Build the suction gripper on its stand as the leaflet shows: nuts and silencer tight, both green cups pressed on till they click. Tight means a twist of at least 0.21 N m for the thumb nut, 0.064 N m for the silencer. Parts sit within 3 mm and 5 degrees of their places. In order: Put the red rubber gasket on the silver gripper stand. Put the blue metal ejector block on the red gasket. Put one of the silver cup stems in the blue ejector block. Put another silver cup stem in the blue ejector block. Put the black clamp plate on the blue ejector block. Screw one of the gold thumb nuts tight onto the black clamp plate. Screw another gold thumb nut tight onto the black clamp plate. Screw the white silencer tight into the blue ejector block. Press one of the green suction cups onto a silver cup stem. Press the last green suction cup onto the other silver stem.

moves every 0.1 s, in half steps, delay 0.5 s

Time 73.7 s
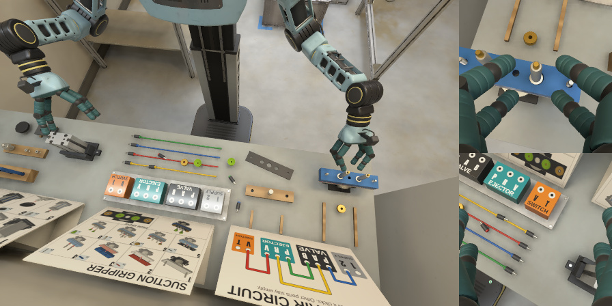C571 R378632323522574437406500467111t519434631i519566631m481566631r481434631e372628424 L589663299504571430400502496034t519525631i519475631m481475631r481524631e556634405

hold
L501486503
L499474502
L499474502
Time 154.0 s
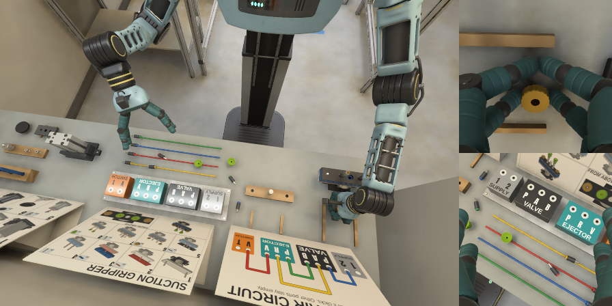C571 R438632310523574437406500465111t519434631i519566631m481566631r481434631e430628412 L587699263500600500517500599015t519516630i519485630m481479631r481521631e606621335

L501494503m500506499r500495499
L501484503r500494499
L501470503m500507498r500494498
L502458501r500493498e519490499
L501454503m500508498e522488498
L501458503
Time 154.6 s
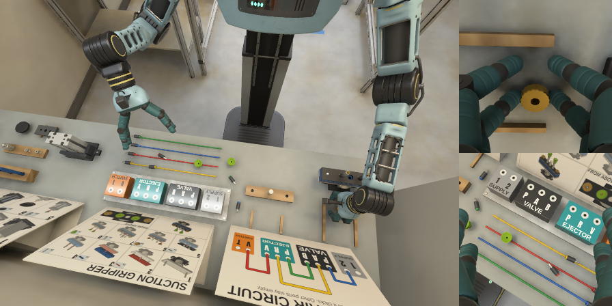C571 R438632310523574437406500465111t519434631i519566631m481566631r481434631e430628412 L587698264500600500517500599020t519518631i519482631m481479632r481521632e606621335

L501468503r500492497
hold
Lm500509497r500491497
hold
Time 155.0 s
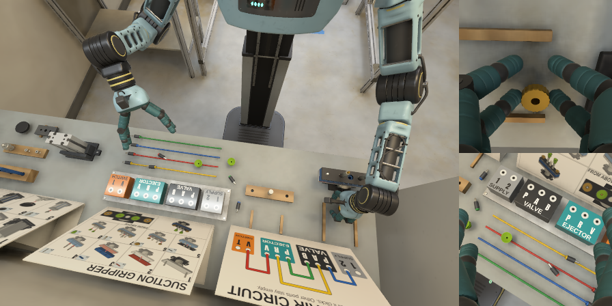C571 R438632310523574437406500465111t519434631i519566631m481566631r481434631e430628412 L587692263500600499517501599020t519518631i519481631m481479632r481521632e610620335

Lr500491497
Lm500510497
L501492503r500490497
L500470504
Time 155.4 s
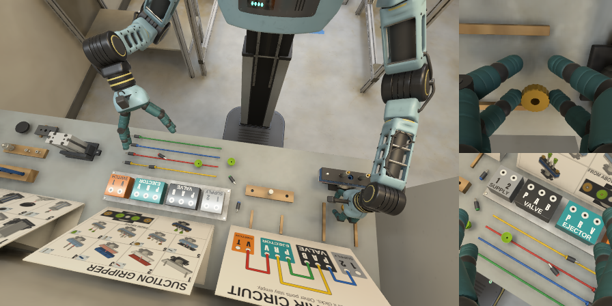C571 R438632310523574437406500465111t519434631i519566631m481566631r481434631e430628412 L587689264500600500517501599020t519518631i519481631m481479632r481520632e611619336

L499440506m500511496
L496402512
L493374521r500489496
L490372540503502499500m500511496
L484390564r500488496
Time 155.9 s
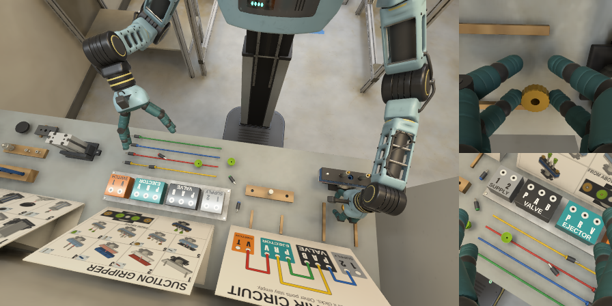C571 R438632310523574437406500465111t519434631i519566631m481566631r481434631e430628412 L587688264500600500517500599020t519518631i519481631m481480632r481520631e612619336

L476426594m500512496
L471458616r500488496
L473486613
L477500592503502499500m500513496r500487496
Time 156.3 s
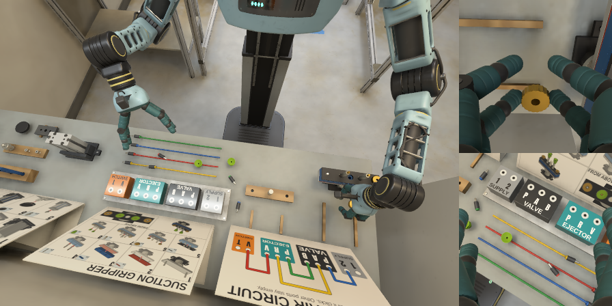C571 R438632310523574437406500465111t519434631i519566631m481566631r481434631e430628412 L586670266500600499517501599020t519518631i519481631m481480631r481520631e618616337

L487504559
hold
Lr500486496
hold
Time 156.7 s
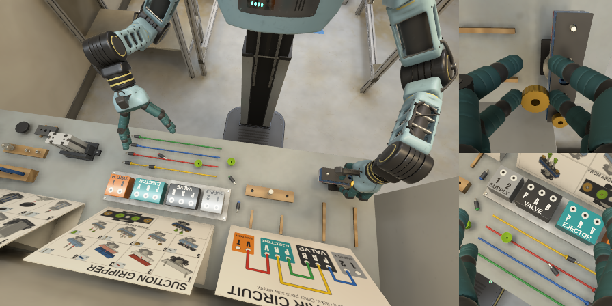C571 R438632311523574437406500465111t519434631i519566631m481566631r481434631e430628412 L581660285500600499517501598020t519518631i519481631m481480631r481520631e626617345

Lm500514495
hold
L488502505r500486495
L464508508500498500500r500485495
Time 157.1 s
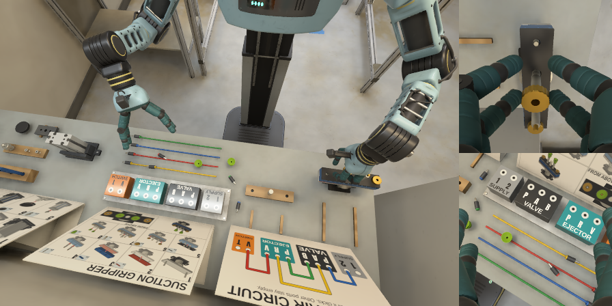C571 R438632310523574437406500465111t519434631i519566631m481566631r481434631e430628412 L580661290501600500518500598020t519518631i519481631m481480631r481520631e628618349

L451518510m500515495
L451528510
L466542509
L483556507r500484494
L495554504
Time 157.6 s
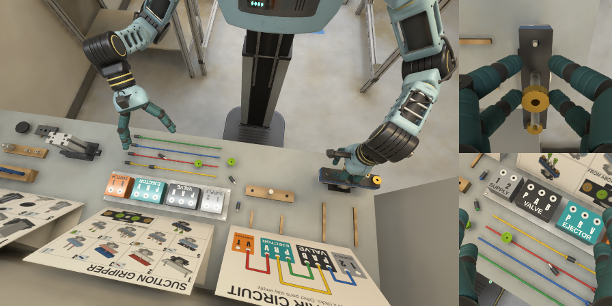C571 R438632310523574437406500465111t519434631i519566631m481566631r481434631e430628412 L579661290500600500518500598020t519518631i519481631m481480631r481520631e627619348

L501540503m500516495
L501524503r500484494
L499516502
L501514503r500483494
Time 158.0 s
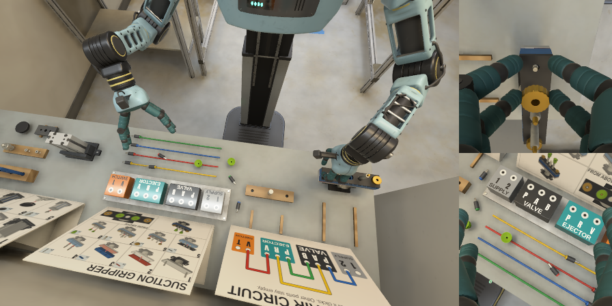C571 R438632310523574437406500466111t519434631i519566631m481566631r481434631e430628412 L572668291501600500517500599020t519518631i519481631m481480631r481520631e623622348

L501514503
L501510503m500517494
hold
hold
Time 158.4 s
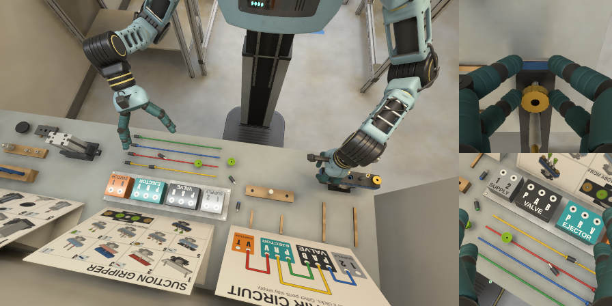C571 R438632310523574437406500465111t519434631i519566631m481566631r481434631e430628412 L571673292500600500517500598020t519518631i519481631m481480631r481520631e622623349

Lm500518494r500483494
hold
Lr500482494
Lt500506500i500494500m500512495r500488495
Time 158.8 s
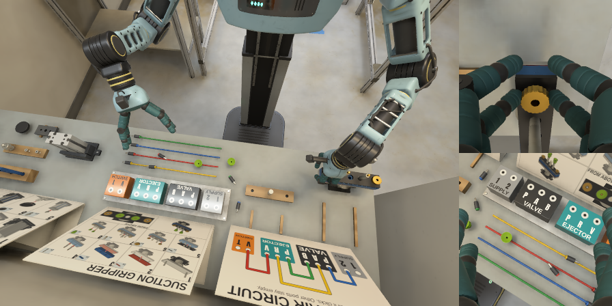C571 R438632310523574437406500465111t519434631i519566631m481566631r481434631e430628412 L571675292501600500517500598020t519518631i519481631m481480631r481519631e622623349

L504500502m500511495r500489495
L506496497m500510495r500490495
L502494479m500510496r500491496
L502494458m500509496r500491496
L521496457m500506497r500490496
L542496473499500502500m500500499r500485496
L546498520m500491503r500479495
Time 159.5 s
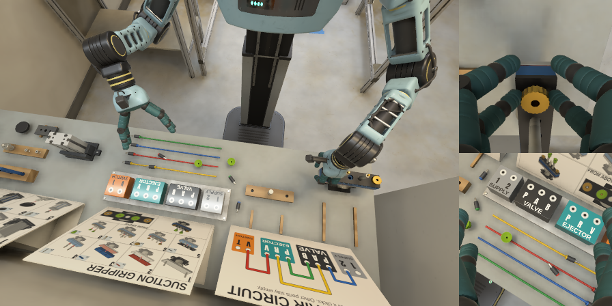C571 R438632310523574437406500465111t519434631i519566631m481566631r481434631e430628412 L571675291501600500517500598031t519523631i519476631m481480630r481520630e622623349

L531498565m500489504r500478495
L498498576m500490503r500486496
L466498559m500494502r500504502
L443498533r500511504
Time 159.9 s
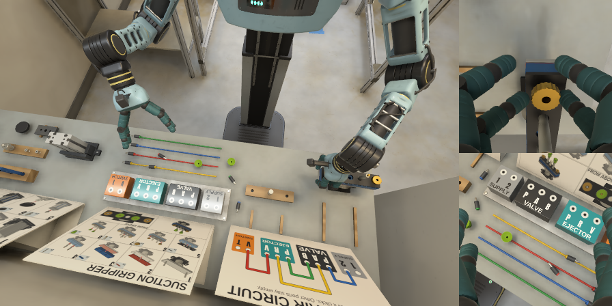C571 R438632311523574437406500465111t519434631i519566631m481566631r481434631e430628412 L573675288501600501517499599032t519524631i519476631m481488627r481533632e621622347

L429500514i500501500r500513503
L435500474m500515498r500508502
L460498435m500519498
L500498428m500510498
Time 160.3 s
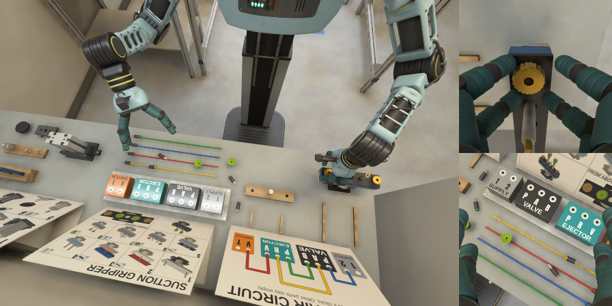C571 R438632310523574437406500465111t519434631i519566631m481566631r481434631e430628412 L577675295500600499517501599033t519524631i519474631m481471632r481512627e627622353

L537500447m500502499r500501500
L561500471m500498500r500501500
L575498491
L566500529r500485498
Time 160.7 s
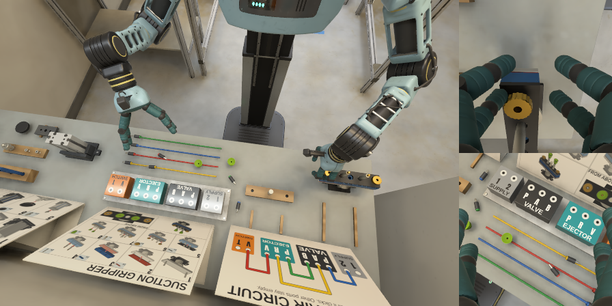C571 R438632310523574437406500466111t519434631i519566631m481566631r481434631e430628412 L567675294500600500517500599033t519524631i519475631m481472632r481523631e619625348

L541500567r500482498
L499500577r500491499e539494541
L464498558r500499500
L441498534
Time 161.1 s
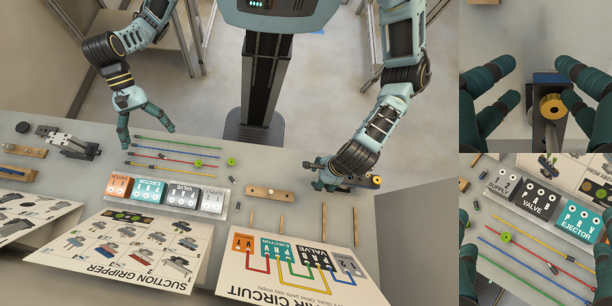C571 R437632311523574437406500466111t519434631i519566631m481566631r481434631e430628412 L571675287500600501516499599032t519524631i519475631m481477630r481539632e620623347

L429500514i500502500
L437500473m500516499
L463500434m500519498
L500498428m500509499
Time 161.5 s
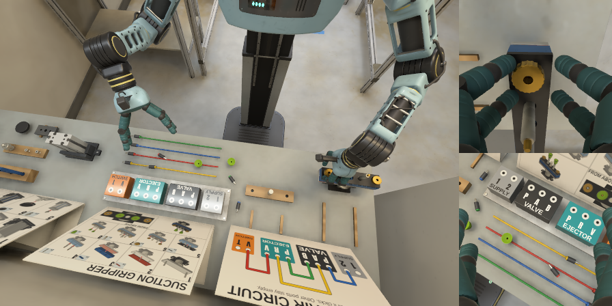C571 R438632310523574437406500465111t519434631i519566631m481566631r481434631e430628412 L577675295500600500517500599034t519524631i519473631m481475631r481522631e627621353

L535500448m500501500r500501500
L558498472
L575498491
L566500529m500498500r500485499
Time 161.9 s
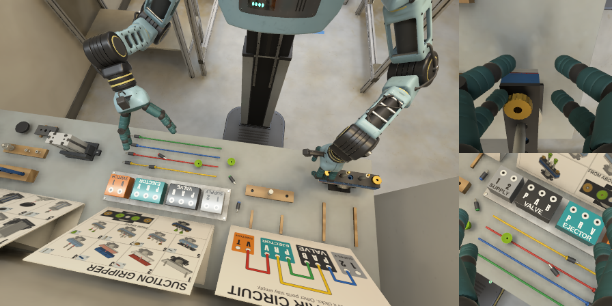C571 R438632310523574437406500466111t519434631i519566631m481566631r481434631e430628412 L567675294500600500517500599032t519524631i519475631m481473631r481524631e619624348

L540500569r500482498
L499500577r500491499
L466498559r500499500
L443498533
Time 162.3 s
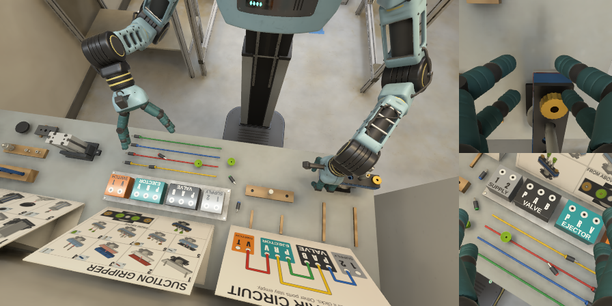C571 R437632311523574437406500466111t519434631i519566631m481566631r481434631e430628412 L571675287500600501516499599032t519524631i519476631m481477631r481539632e621622346

L429500514m500506499
L436500475m500516498
L461500433m500519498
L501498426m500510499
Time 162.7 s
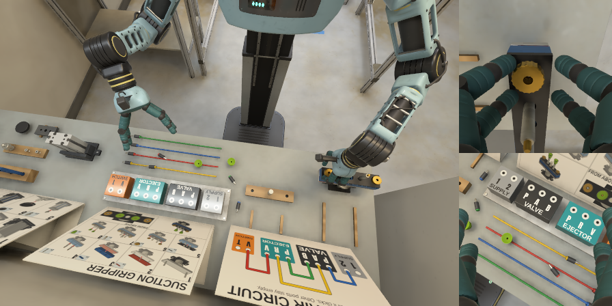C571 R438632310523574437406500465111t519434631i519566631m481566631r481434631e430628412 L577675295500600500517500599034t519524631i519474631m481474631r481522631e627622353

L536500447m500502500
L560500473m500498501
L575500492
L565500531m500498500r500485498
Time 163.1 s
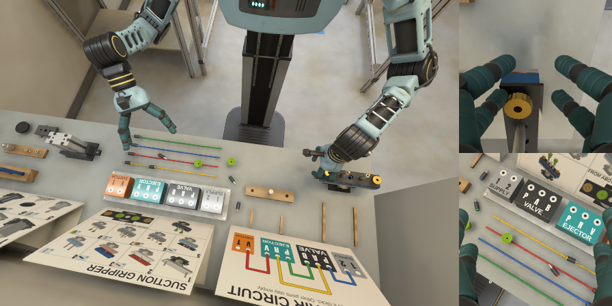C571 R438632310523574437406500466111t519434631i519566631m481566631r481434631e430628412 L567675294500600500517500599033t519524631i519475631m481473631r481524631e619624348

L540500569r500482497
L498500576r500491499
L464498558r500498500
L442498532r500502500
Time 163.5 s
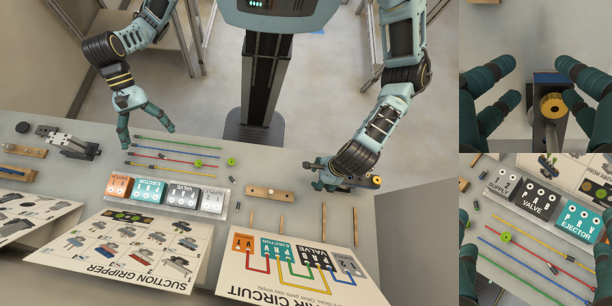C571 R437632311523574437406500466111t519434631i519566631m481566631r481434631e430628412 L571675287500600501516499599033t519524631i519475631m481477631r481539633e620623347

L429500514r500503500
L438500476m500515498
L463500434m500518498
L503498427m500509499
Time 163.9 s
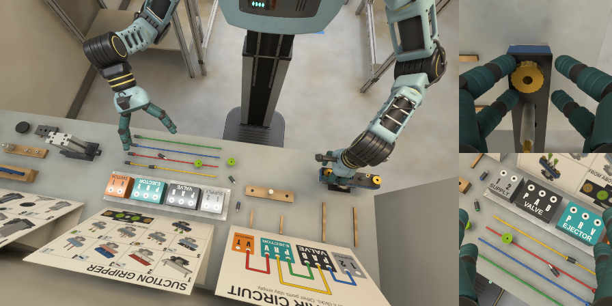C571 R438632310523574437406500465111t519434631i519566631m481566631r481434631e430628412 L577675295500600500517500599034t519524631i519474632m481475631r481522631e627622353

L536500447m500502500
L558500472m500498501
L573498492r500494500
L565500531m500498500r500484499
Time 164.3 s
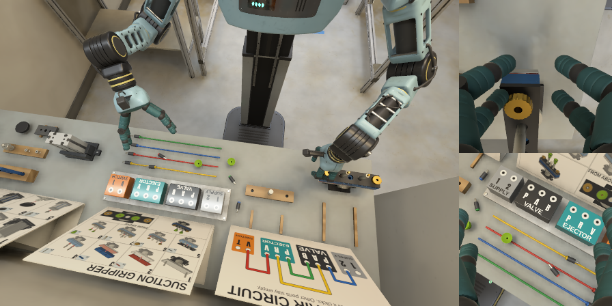C571 R438632310523574437406500466111t519434631i519566631m481566631r481434631e430628412 L567675294500600500517500599033t519524631i519475631m481473631r481524631e619625348

L540500569r500481498
L499500577r500491499
L464498558r500499500
L442498532
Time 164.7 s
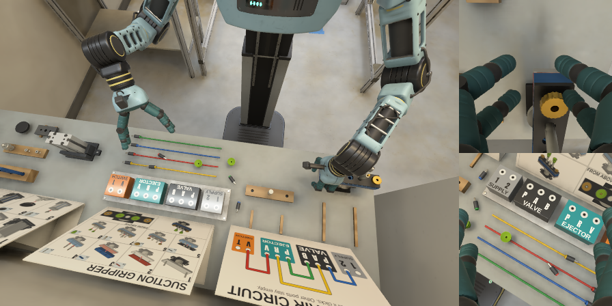C571 R437632311523574437406500465111t519434631i519566631m481566631r481434631e430628412 L573675287500600501516499599033t519524631i519475631m481476631r481538632e620623347

L429500514r500503500
L438500476m500516499
L463500434m500519498
L502498428m500509499
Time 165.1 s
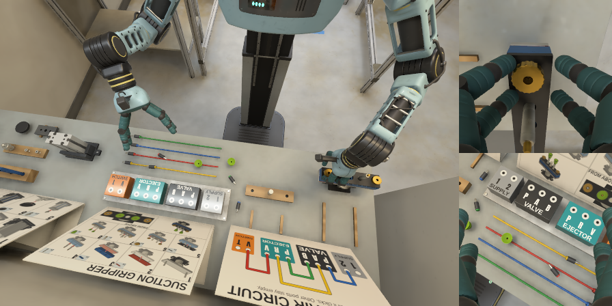C571 R438632310523574437406500465111t519434631i519566631m481566631r481434631e430628412 L577675295500600499517501599034t519524631i519474631m481470632r481522631e627622354

L536500447m500501500
L560500473
L574498490r500495499
L564500530m500498500r500484499
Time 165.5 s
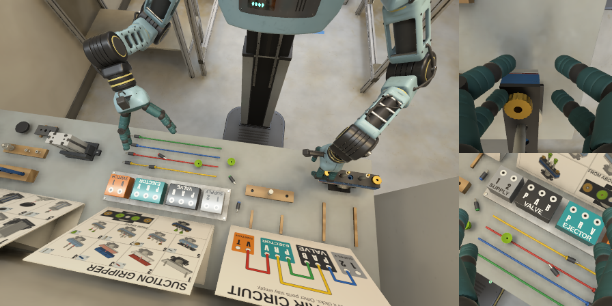C571 R438632311523574437406500466111t519434631i519566631m481566631r481434631e430628412 L566675293500600500517500599033t519524631i519475631m481475631r481524631e619625349

L540500569r500482498e560486548
L499500577r500491499
L466498559r500499500
L443498533
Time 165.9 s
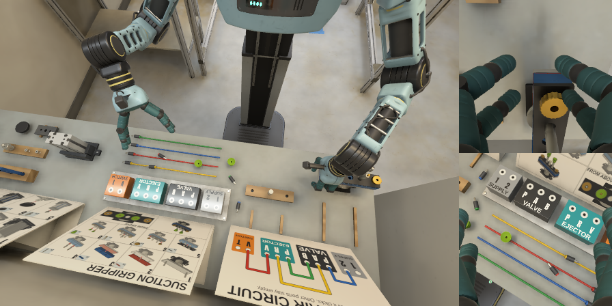C571 R437632311523574437406500465111t519434631i519566631m481566631r481434631e430628412 L573675287500600501516499599033t519524631i519475631m481477631r481538632e620623347

L430500521m500506499
L441500516m500516498r500502500
Lm500520498
Lm500515498
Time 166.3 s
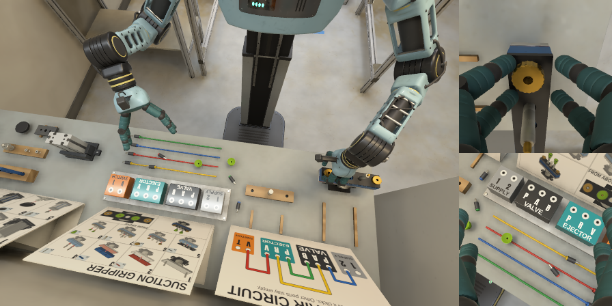C571 R438632310523574437406500465111t519434631i519566631m481566631r481434631e430628412 L577675295500600499517501599034t519524631i519474631m481470632r481522631e627622353

Lm500504499
Lm500498500
Lm500495501
hold
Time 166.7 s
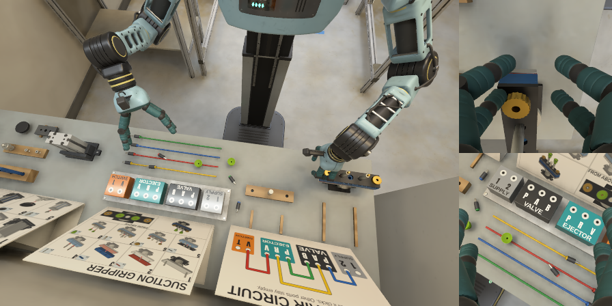C571 R437632310523574437406500466111t519434631i519566631m481566631r481434631e430628412 L567675298500600500517500599033t519524631i519475631m481474631r481524631e622625352

L497498496
L496500461
L495500425
L512500423
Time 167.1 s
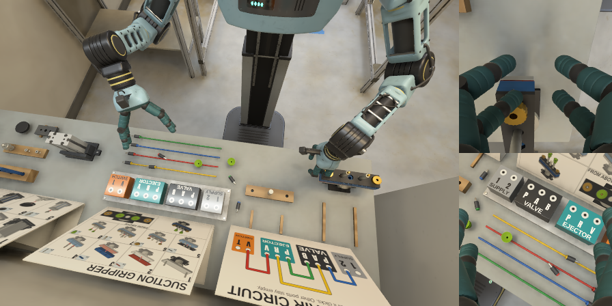C571 R438632310523574437406500465111t519434631i519566631m481566631r481434631e430628412 L567675298500600500517500599033t519524631i519475631m481478630r481525631e622625351

L536498447
L557498474
L575498492r500493499
L567500532r500483498
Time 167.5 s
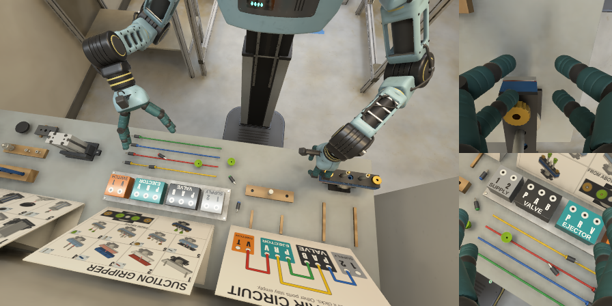C571 R438632311523574437406500466111t519434631i519566631m481566631r481434631e430628412 L567675293500600501517499599033t519524631i519475631m481476631r481525631e619625348

L540500569r500481498
L499500577r500491499
L464498558r500499500
L443498535
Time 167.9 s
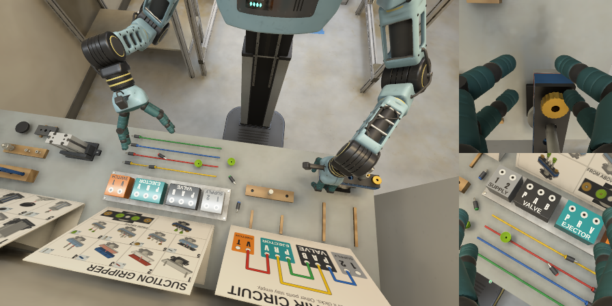C571 R437632311523574437406500466111t519434631i519566631m481566631r481434631e430628412 L571675287500600501516499599033t519524631i519475631m481476631r481539632e621623347

L429500514m500505499r500503500
L439500474m500516498
L463500434m500519497
L500498428m500509498
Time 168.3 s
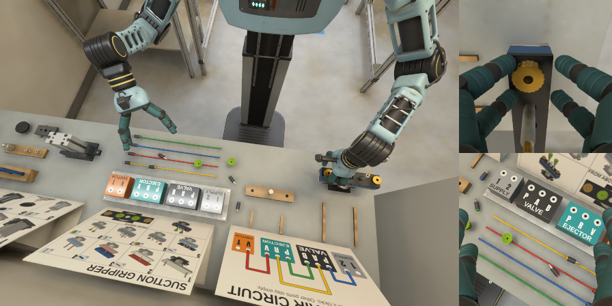C571 R438632310523574437406500465111t519434631i519566631m481566631r481434631e430628412 L577675295500600500517500599034t519524631i519474631m481474631r481522631e627622353

L535500448m500501500
L558498472
L573498492m500497501
L554500527r500484499
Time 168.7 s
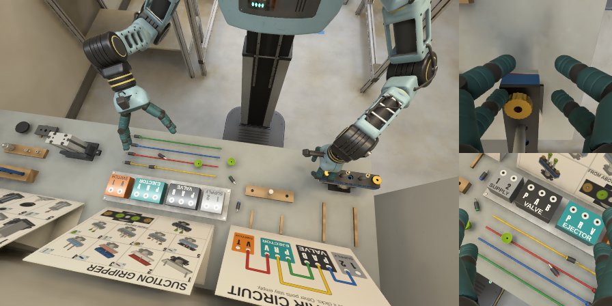C571 R438632310523574437406500466111t519434631i519566631m481566631r481434631e430628412 L567676294500600500517500599033t519524631i519475631m481473631r481524631e619625348

L519500565r500481498
L486500572r500491499
L470498556r500499500
L463498535
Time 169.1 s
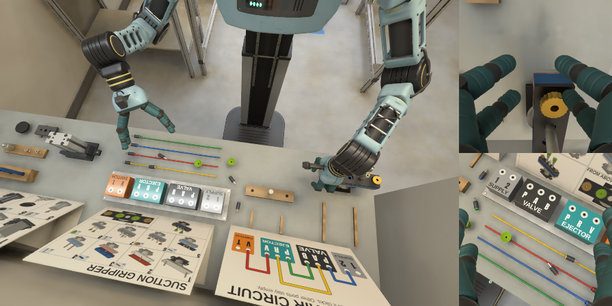C571 R437632311523574437406500466111t519434631i519566631m481566631r481434631e430628412 L571675287500600501516499599033t519524631i519475631m481477631r481539632e620623347

L459500521m500509499
L462500491m500515498
L470500459m500518498r500501500
L488500446m500516497
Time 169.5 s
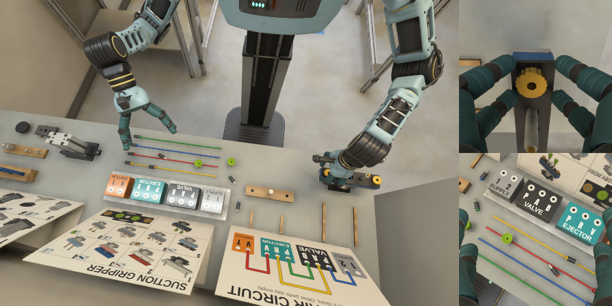C571 R438632310523574437406500465111t519434631i519566631m481566631r481434631e430628412 L575675295500600500517501599033t519524631i519475631m481467632r481522631e626623352

L508500452m500505499
L525500466m500498500
L533498477m500495501
L541498479
